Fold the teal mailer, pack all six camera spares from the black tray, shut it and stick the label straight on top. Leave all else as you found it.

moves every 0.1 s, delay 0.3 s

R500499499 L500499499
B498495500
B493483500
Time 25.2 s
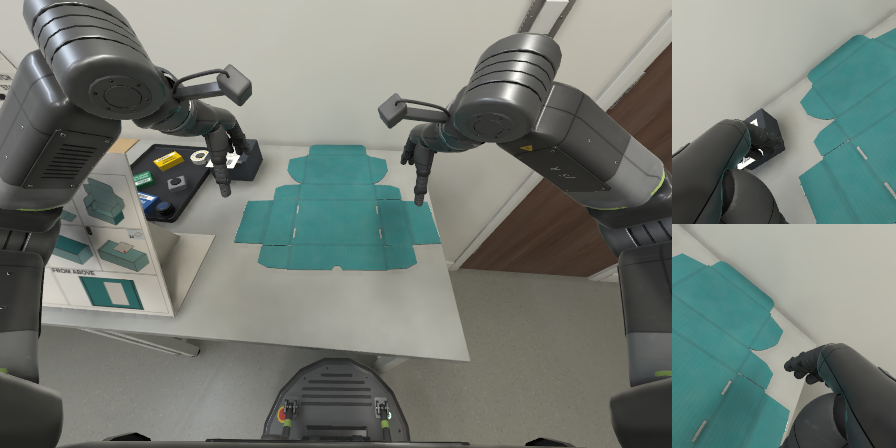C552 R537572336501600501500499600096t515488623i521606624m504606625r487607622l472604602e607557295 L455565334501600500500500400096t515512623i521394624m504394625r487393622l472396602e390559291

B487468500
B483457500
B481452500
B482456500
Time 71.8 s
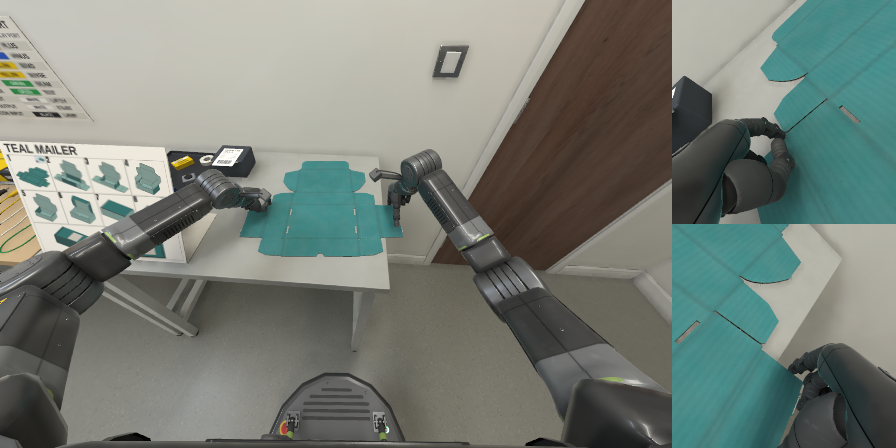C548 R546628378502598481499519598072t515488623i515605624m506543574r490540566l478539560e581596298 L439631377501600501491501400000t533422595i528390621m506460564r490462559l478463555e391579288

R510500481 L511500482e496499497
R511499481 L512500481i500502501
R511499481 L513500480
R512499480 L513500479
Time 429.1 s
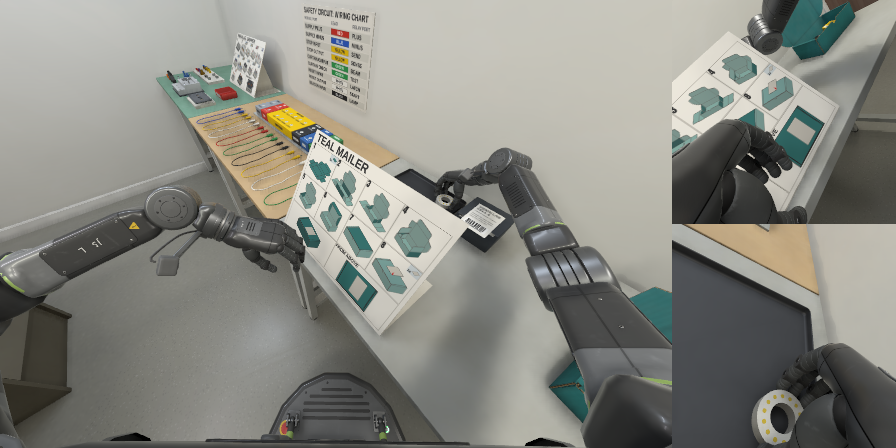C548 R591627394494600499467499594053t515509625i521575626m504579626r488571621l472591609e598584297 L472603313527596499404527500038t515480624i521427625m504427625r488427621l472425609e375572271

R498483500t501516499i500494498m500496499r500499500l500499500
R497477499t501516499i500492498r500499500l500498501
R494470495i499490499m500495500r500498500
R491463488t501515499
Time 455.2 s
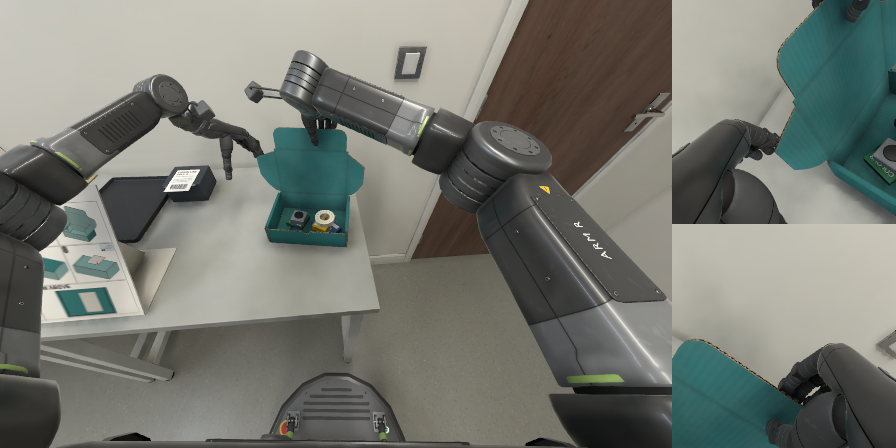C548 R486571391503597525507475597012t515532624i521560625m504557625r488555622l473558609e552543315 L438588384514598488447497415096t515513623i521394624m504394625r488393622l472396602e394549297

Rt500499500i500495500
Rt500503499i500499499r500497500
Rt501510497i500497498m500498499r500498499l501498499
Rt502517495i500495497m500496498r500497499
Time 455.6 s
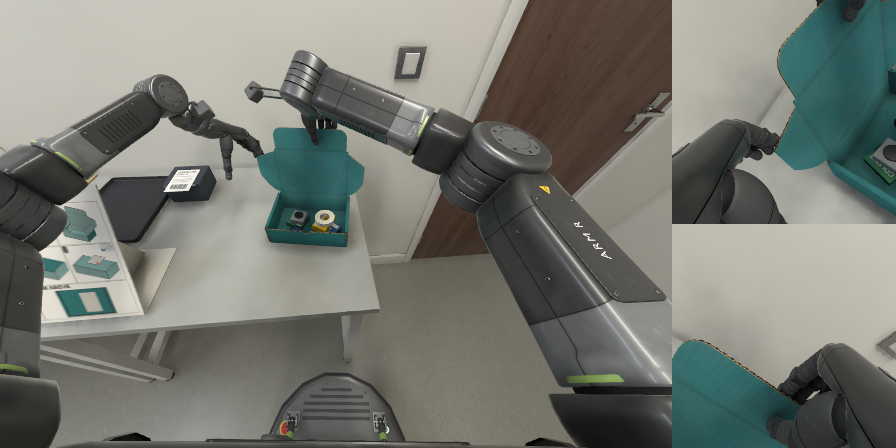C548 R486571391503597525506475597003t515534625i521554626m504551626r487552622l472554610e552543315 L438588384514598488447497415096t515513623i521394624m504394625r488393622l472396602e394549297

Rt502518494i500494498r501496498
Rm500496498
hold
L501498497
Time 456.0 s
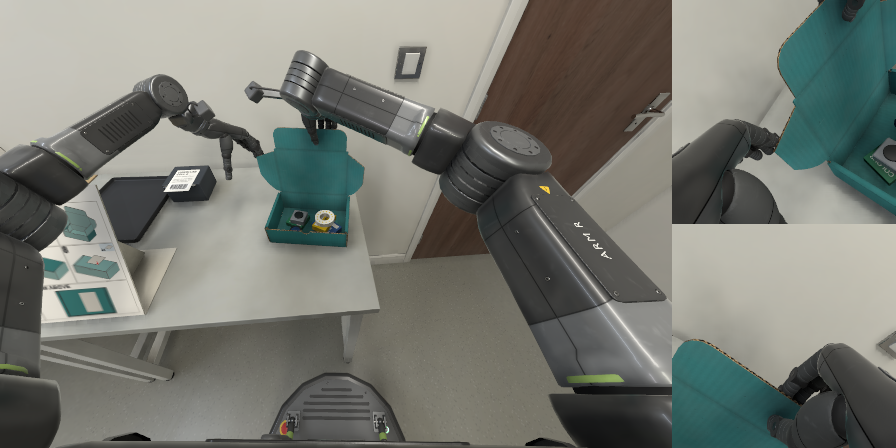C548 R486571391503597525506475597000t515536624i521551624m504550625r487551622l472554609e552543315 L438588384514598488447497415096t515513623i521394624m504394625r488393622l472396602e394549297

L501498494
L500498492
L500498490
L501499488501500499500
L501500487502500499500e489499491
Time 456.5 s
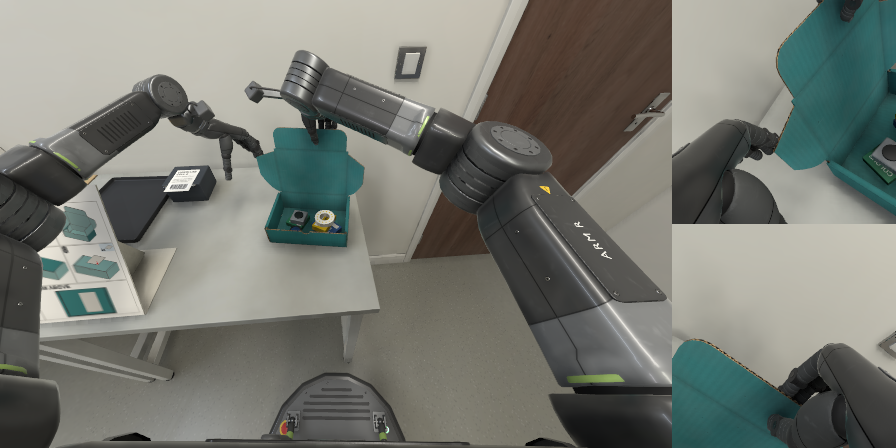C548 R486571391503597524506475597000t515536624i521550624m504550625r488551622l472554609e552543315 L438588383514598488447497415096t515513623i521394624m504394625r488393622l472396602e394549297

L502500487502500499500
L504500487502500499500i501502501
L506501486502500499500
Rt502518494 L507501486502500499500i502503501
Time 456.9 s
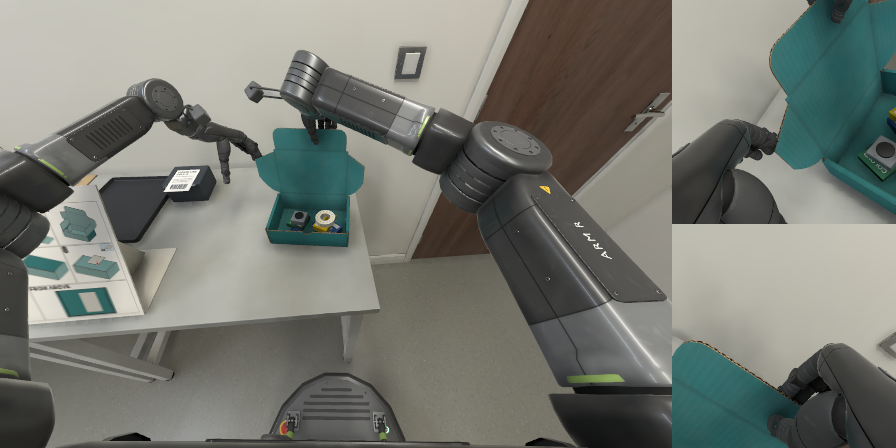C548 R486571391503597524506475597000t515536624i521550624m504550625r488551622l472555609e552543315 L438588380515598489447499415096t515513623i520393624m504394625r488393622l472396602e390549293

R501499499i500498499 L508501488501500499500
hold
L504500496
Li503501501
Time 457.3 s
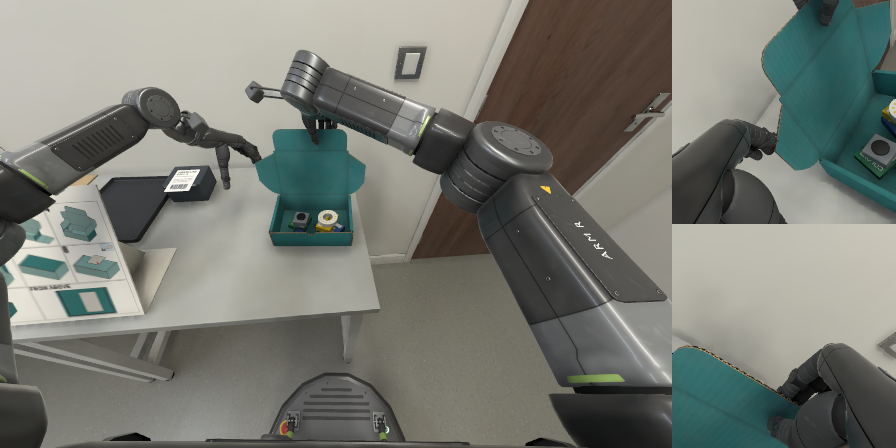C548 R487571391503597524506476597000t514535624i521549624m504550625r487551622l472556610e552543315 L440588375516598493448502415096t515513623i520394624m504394625r488393622l472396602e385549288

hold
hold
hold
Rt503518494
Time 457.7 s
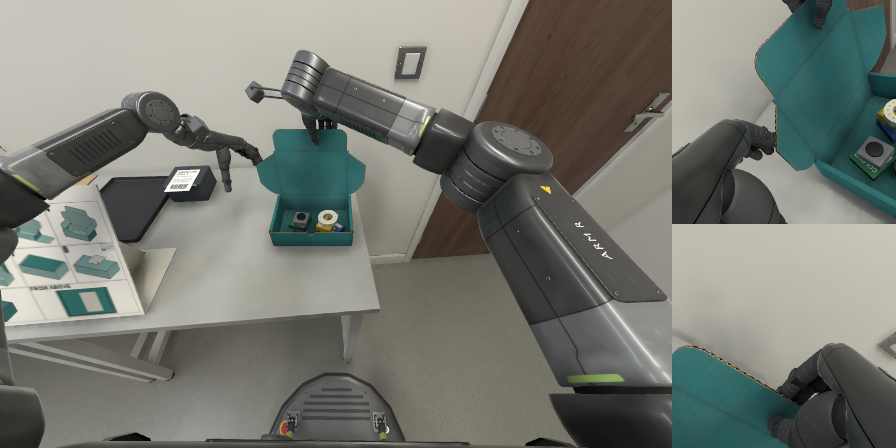C548 R487571391503597524506476597000t514535624i521549624m504550625r487551623l472556610e553543315 L440589374517598493448503415096t515513623i521394624m504394625r488393622l472396602e385549288

R501500499
R501501499
R501502499 L504500495500499500500
R501503499 L507500488500496500500
L509500483500494500500
L510501484501496500500
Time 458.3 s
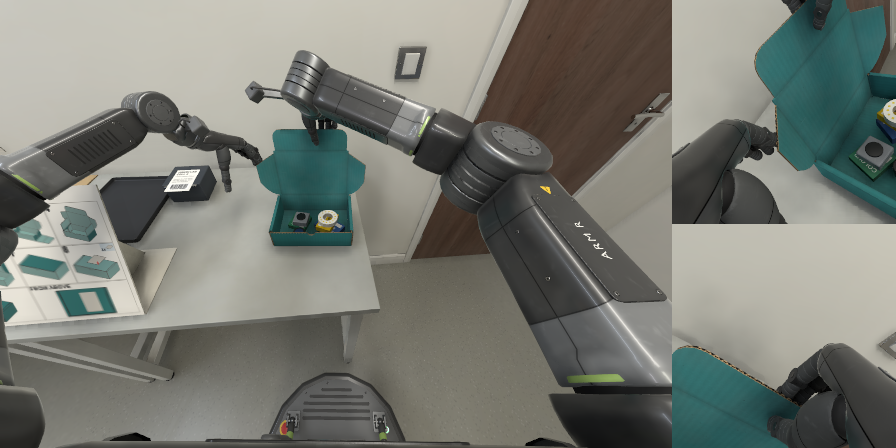C548 R487571391503597524506475597000t515535624i521549624m504550625r487551623l472556610e552543315 L440589374517598493448503415096t515513623i521394624m504394625r488393622l472396602e385549288

R501503500 L511501488
L512501492i501502500
L512501494
Rt504518494 L513500495
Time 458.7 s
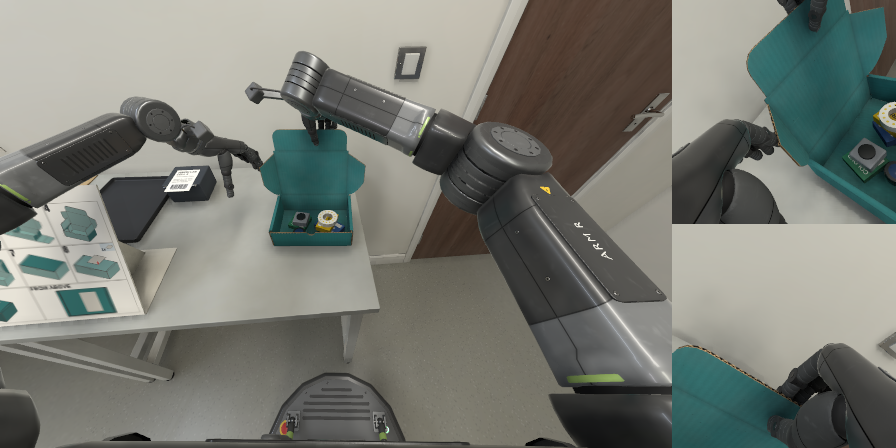C548 R486571391503597525506475597000t515535624i521549624m504550625r487551623l472556610e552543315 L443589369518598495454504411096t515513623i521394624m504394625r488393622l472396602e381549285

L513500496i502502501
L513500497i502503501
R501503499 L510500498i502504501
L507500499i502505501
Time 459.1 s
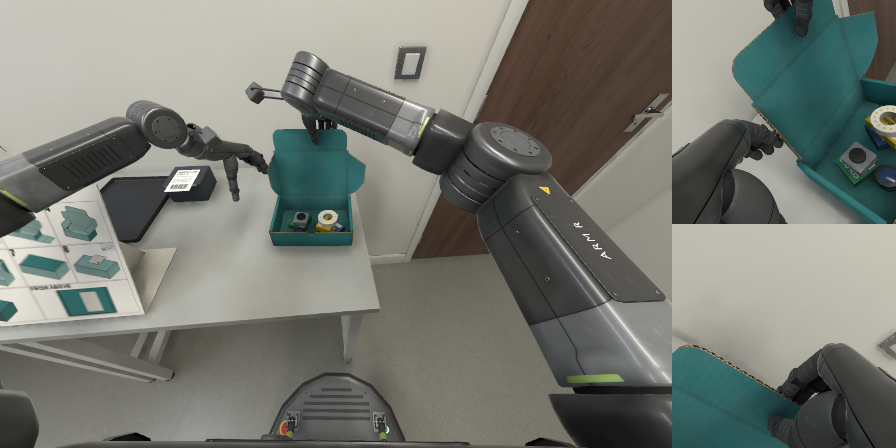C548 R487571392503597525506475597000t515535624i521549624m504550625r487552623l472556610e552543315 L447590367518598495454504411096t515513623i521395624m504394625r488393622l472396602e382549285

Li502505502
Ri499497499 Li501505502
Li501504501
Li501500500
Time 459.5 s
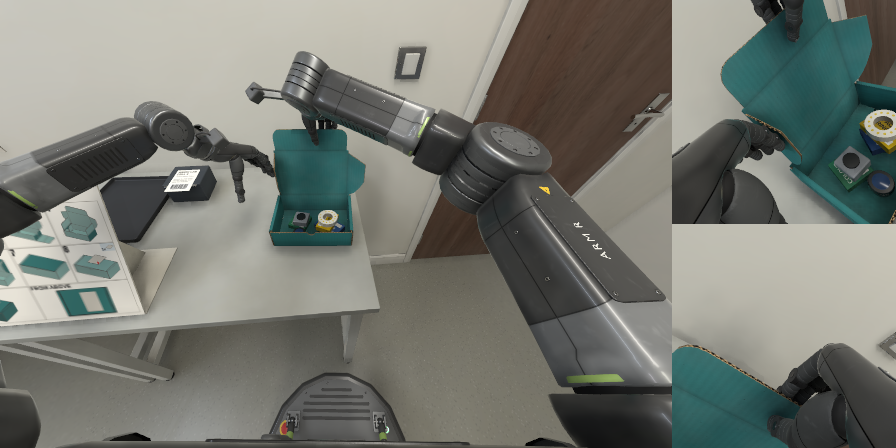C548 R487571392503597525506475597000t515536624i521549624m504550625r487552623l472556610e552543315 L450590367518598495454504411096t515513623i521401625m504394625r488393622l472396602e383549286

hold
Li501498500
Li501497499
R501503498501501500500 Li501496499
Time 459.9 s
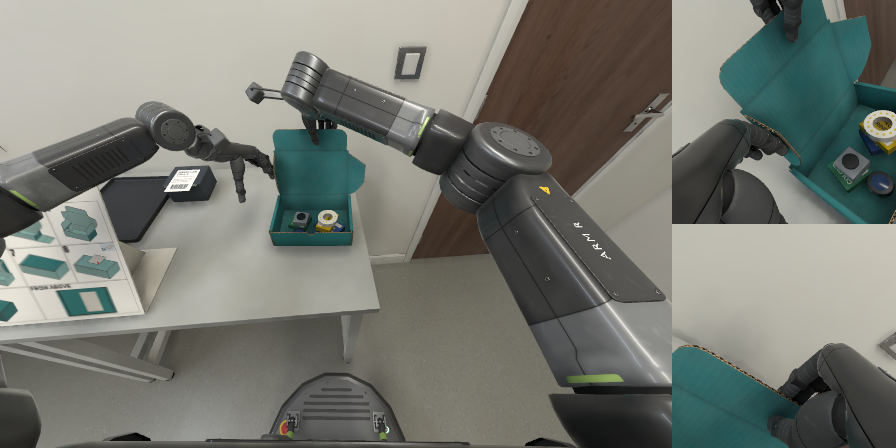C548 R487571392503597525506475597000t515536624i520549624m504550625r487552623l472556610e552543315 L450590367518598495454504411096t515513623i521406627m504394625r488393622l472396602e383549286

R501503496506501500500 L498497499i500496499
R501503493512501500500 L494495499500501500500i500497500
R501504490515501500500 L490495501
R501505489516501500500 L489498503i500496499e498497498
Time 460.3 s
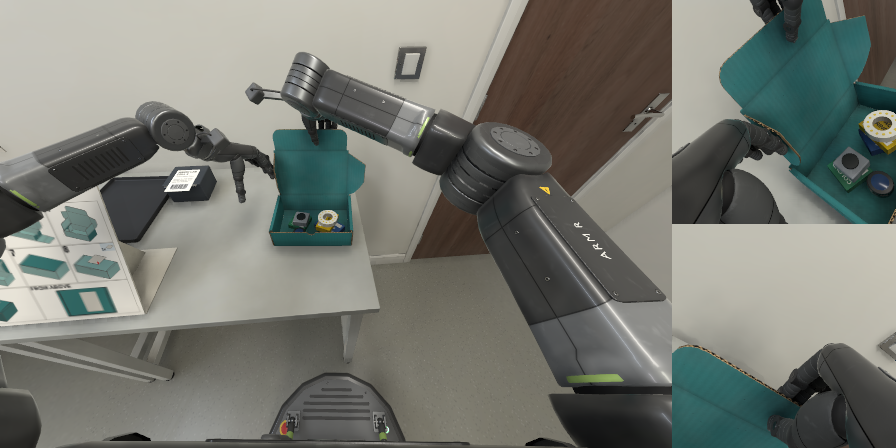C548 R487571391503597526505474596000t515536624i520550624m504550625r487552623l472556610e552543315 L450590367518598495454504411096t515513623i521405627m504394625r488393622l472396602e383549286

R501506490517501500500e511507501 L489500505i501495498
R501507491517501501500l501495498e509506500 L489500507i501495498
R501508491517501501500r501494497 L490499508i501496498
R501509491516501500500 L491500509i500500501
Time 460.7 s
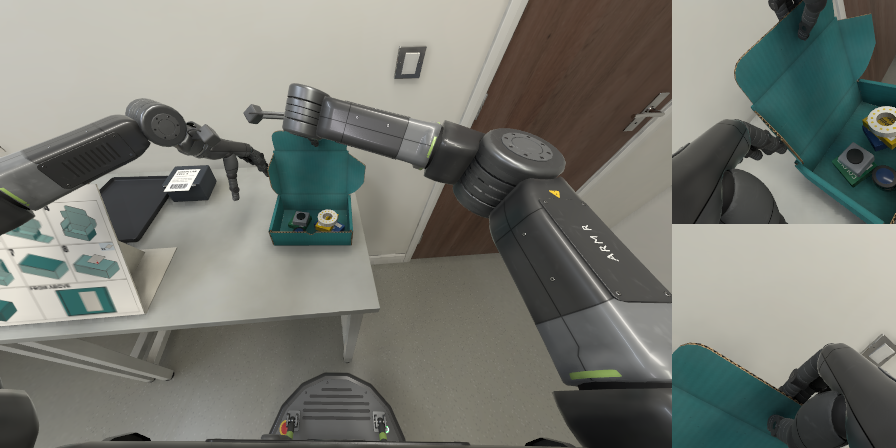C548 R486571389503589545505455589000t515536624i520550624m504550625r487552623l472557610e558545315 L446589367518598495453504412096t515513623i521402626m504394625r488393622l472396602e382548285

R501510492516501500500 L493502507i500498500
R501511493516502500500 L495500506i500497499
R501512493517502501500
R501513493517501501500
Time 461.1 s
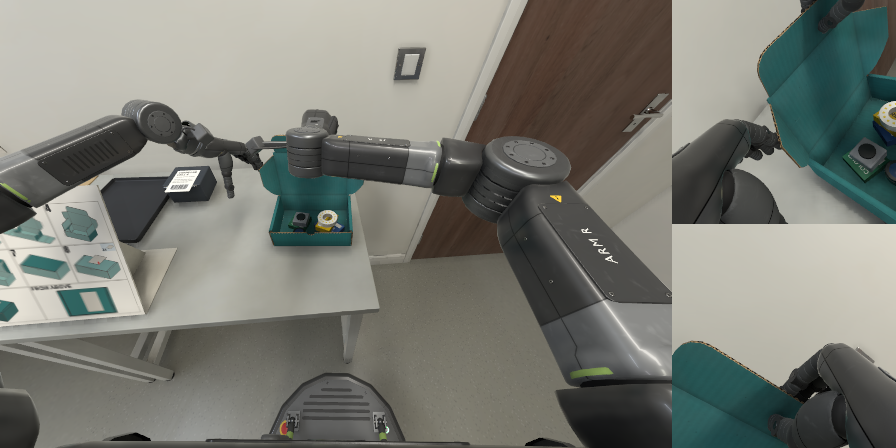C548 R486572387503577564505436577000t515537624i520550624m504551625r487553623l472558610e562548316 L442590371518598494453504412096t515513623i521398625m504394625r488393622l472396602e382548286

R502514494516501501500e496514500 L501499500
R502514495516501501500e494513500
R501513495516501501500t503514495i500495498l501496499e492514500
R501513496516501501500e492517500
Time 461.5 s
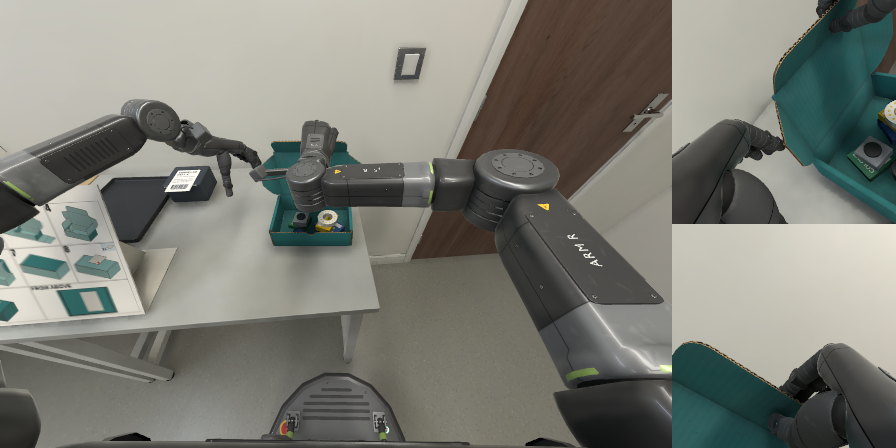C548 R486574384503558582505418558000t515538624i520551624m504552626r487553623l472556609e562553316 L441590372518598495453504412096t515513623i521399626m504394625r488393622l472396602e383549287

R502513496516501501500e490518500
R502513496517501501500e490518499
R502512497517500500500m501493497l500499500
R502513498516500500500e490523497
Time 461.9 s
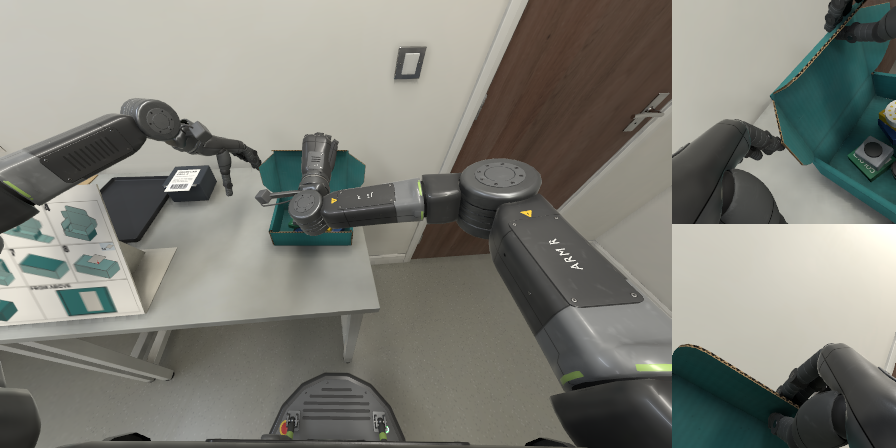C548 R487576383503541591505409540000t515538624i521551624m504552626r487553622l472554609e561556316 L441590372518598495453504412096t515513623i521399626m504394625r488393622l472396602e383548286

R502512499516500501500e491529495
R501512499515500501500e491531494
R502510499511500500500e493522495
Re496511498
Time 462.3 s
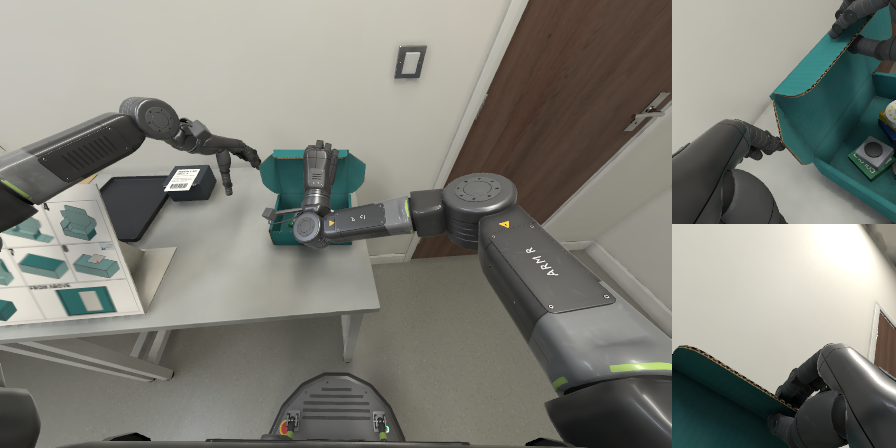C548 R487579383504516599505401516000t516538624i521551625m504552626r487552622l472553609e557565315 L441589372518598495453504412096t515513623i521399626m504394625r488393622l472396602e383548286

hold
hold
R501502499499500501500
hold
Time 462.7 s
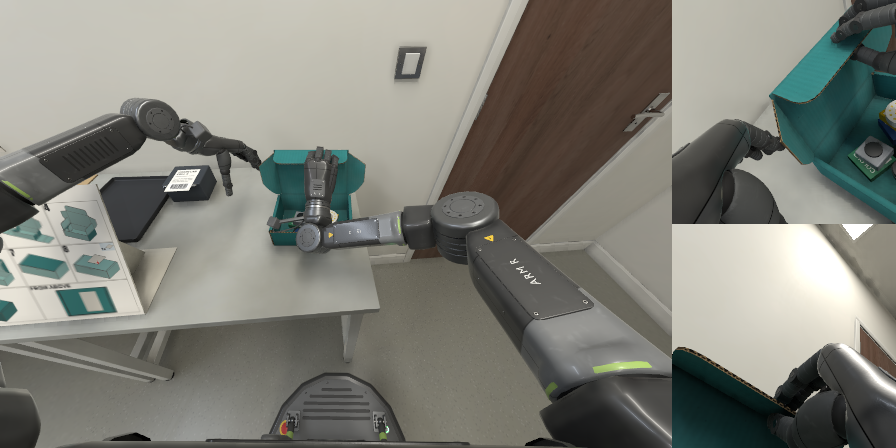C548 R487580383504506600505400505000t516538624i521551625m504552626r487552622l472553609e555570313 L441590372518598495453504412096t515513623i521399626m504394625r488393622l472396602e383549286

Rt502517493i499492496
R501500500496500501500t503527488i499487494m500490495r501493496l500499500
R501497500491500501500t503524489i499488494m500491495r501494497
R502494501487500501500t501509497i500496498m500496498r500498499
R502493501485500501500t501499500i500501500m501500500r500500501l500501500
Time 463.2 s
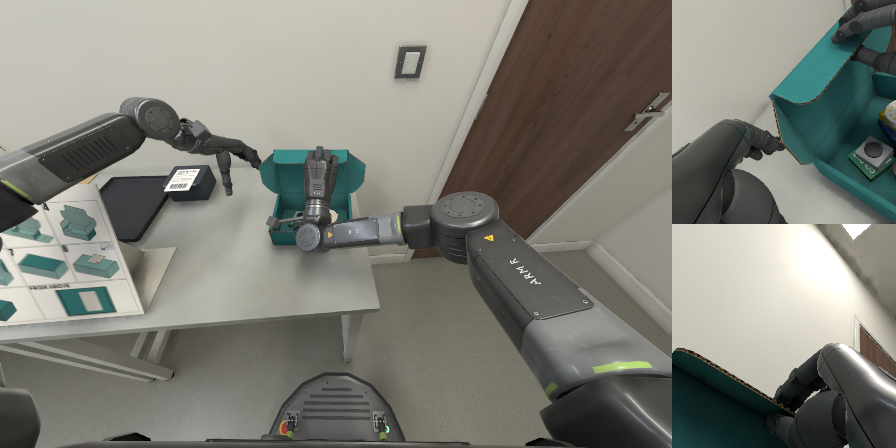C548 R487580382504507600505400507000t515538624i520551624m504552626r487552622l472553609e555570313 L441589372518598495453504412096t515513623i521399626m504394625r488393622l472396602e383548286

R502493501484500501500t501499500i501502500m501501500r500501500l500502500
R502492501484500500500i500500501l500501500
R502493501484500500500i500501500l500501500e507487502
R501494501485500501500t500498500i500502500m500502500r501502500l500502500e505487502
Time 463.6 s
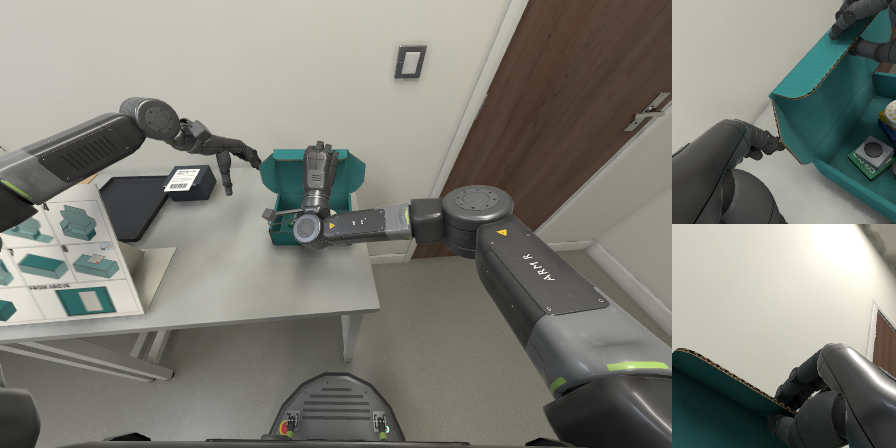C548 R487578383504523597506403523001t515537624i520552624m504553626r487553623l472553609e558568314 L441589372518598495453504412096t515513623i521399626m504394625r488393622l472396602e383548286

R501494502485500501500t500491500i500512500m500512499r500511499l500508500
R501494503485500501500t500496500i500505500m500507499r500507500l500506500
R502494503485500501500t500494500i500507500m500509499r500510499l500507500
R501494502486500501500m500503500r500504500l500505500
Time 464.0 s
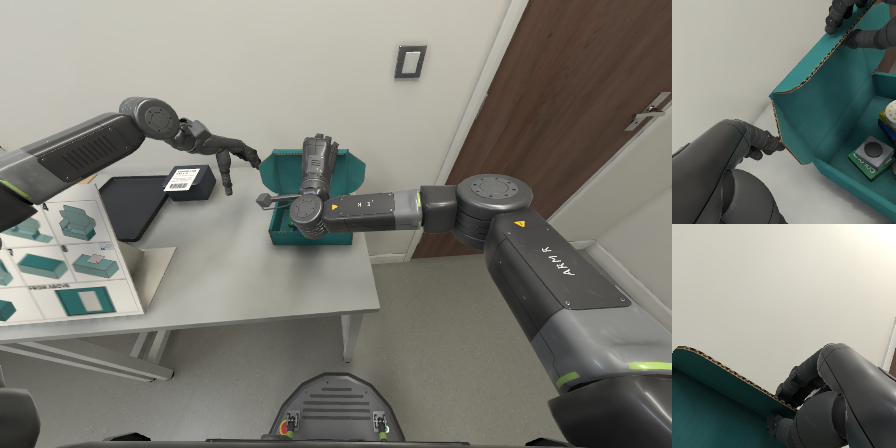C548 R487576383504545589506411545008t516534624i521556625m504557626r487558622l472557609e562561315 L441589372518598495453504412096t515513623i521399626m504394625r488393622l472396602e383548286

R501494501487500500500t499491500i500509500m500507500r500507500l500509500
R500492500488499500500t499490501i500511501m500509501r500508500l500511500
R500488496490499500500t500493500m500507500l500510500e501486501
R501483491491498499500t500499500i500502500m500502500r500501500l500503500
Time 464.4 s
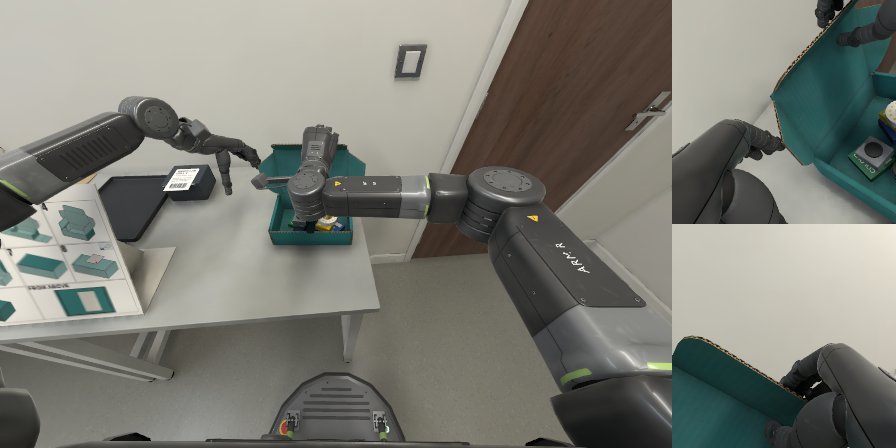C548 R487575384504562578506422562023t515527624i521564625m504566625r487567622l473566609e563559315 L441589372518598495453504412096t515513623i521399626m504394625r488393622l472396602e382548286

R501478482493497498500t500497500i500503500m500503500r500503500l500504500
R502475477493495498500t500499500i500502500m500502500r500502500l500502500
R502478476494494499500t500496500i500505500m500504500r500505500l500505500
R505485480493494499500t500499500i500502500m500502500r500502500l500502500
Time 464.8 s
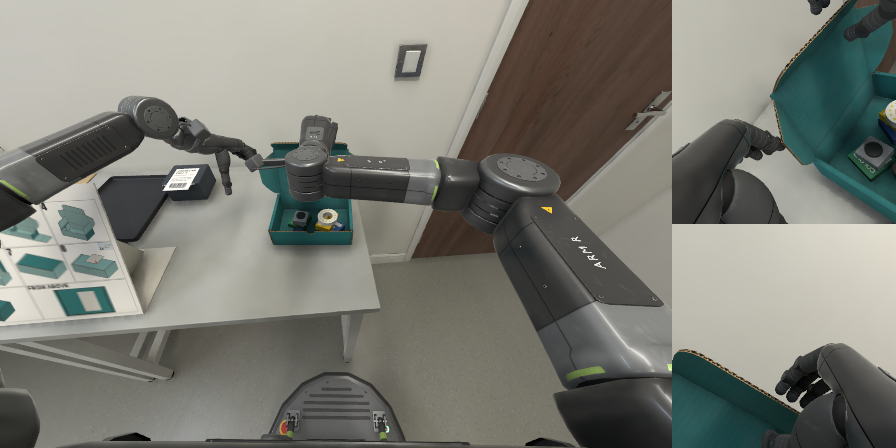C548 R486571381503571571504429571036t515521624i521572625m504572625r487572622l473574609e564554315 L441589371518598495453504412096t515513623i521399626m504394625r488393622l472396602e383548285

R511493486492494499500t500495500i500505500m500505500r500505500l500505500e519491497
R519497491490493500500t500498500i500501500m500502500r500502500l500501500
R530499494490493500500t500493500i500506500m500506500r500506500l500506500
R538499495490492501500t500498500i500501500m500501500r500501500l500501500
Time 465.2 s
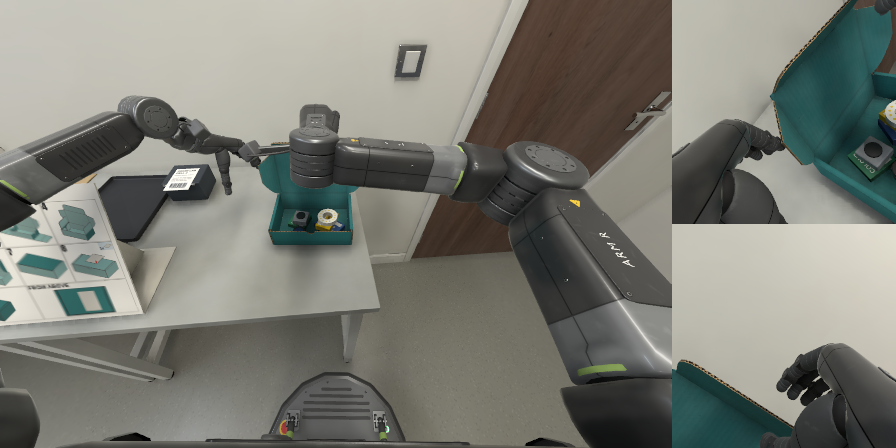C548 R488564372498578563496437578045t515517624i521577625m504577625r487577622l473580609e570548314 L441589372518598495453504412096t515513623i521399626m504394625r488393622l472396602e383548286

R546500497489492502500t500494500i500506500m500506500r500506500l500506500e549500483
R551502498488492502500t500499500i500502500m500501500r500501500l500502500e551499478
R553502500488492502500t500493500i500507500m500507500r500507500l500506499e550499475
R552504501487492502500t500498500i500501500m500501500r500501500l500501500
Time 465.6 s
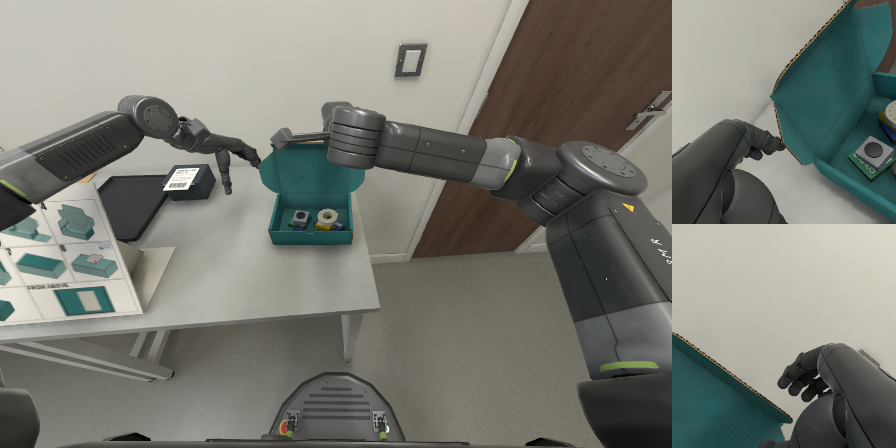C548 R501564370492586551488449585054t515512624i521581626m504581625r487582622l473584610e587548310 L441589372518598495453504412096t515513623i521399626m504394625r488393622l472396602e382548286

R549504502487491502500t500493500i500506500m500506500r500506500l500503500
R544502502487491501500t500498500i500502500m500502500r500502500
R538504502487491501500t500493500i500507500m500507500r500507500l500506498
R529505502488491500500t500498500i500502500m500502500r500502500l500503499
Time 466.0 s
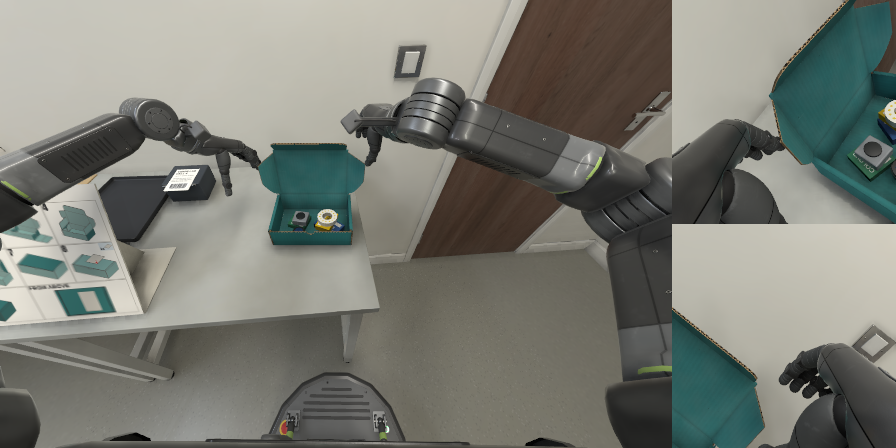C548 R521566370485593534479464591064t515507624i521586626m504586625r487586622l473589609e604549300 L440589372518598495453504412096t515513623i521399626m504394625r488393622l472396602e382548286

R519508503487491499500t500493500i500507500m500507500r500507500l499507497
R508512505487490498500t500497500i500502500m500503500r500503500l499502499
R499522508486489498500t500493500i500507500m500508500r500507500l499506497
R494532510486489497500t501490499i500507500m500511500r500511500l499509496e480505515
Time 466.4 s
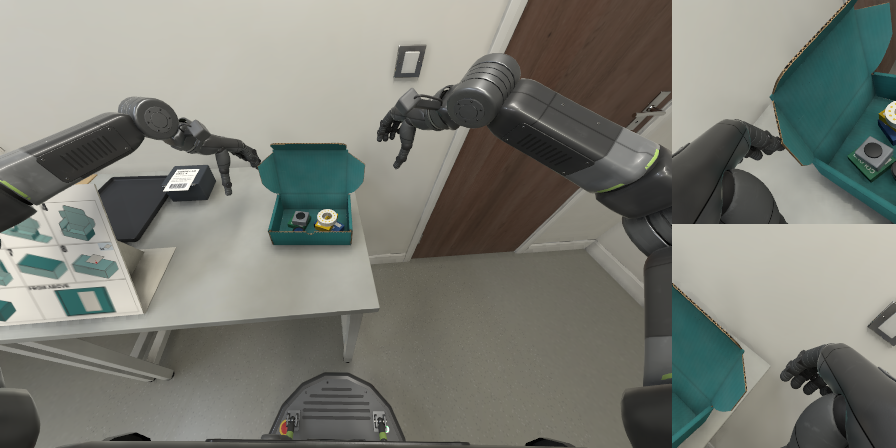C548 R533569371482597515467480592075t515502624i521592626m504592625r487592622l473593608e610549296 L440589372518598495453504412096t515513623i521399626m504394625r488393622l472396602e382548286

R493533507490493497500t501489499i500508500m500511500r500511500l500510495
R493527503495496498500i500507499l499508496
R494522499
R494517497
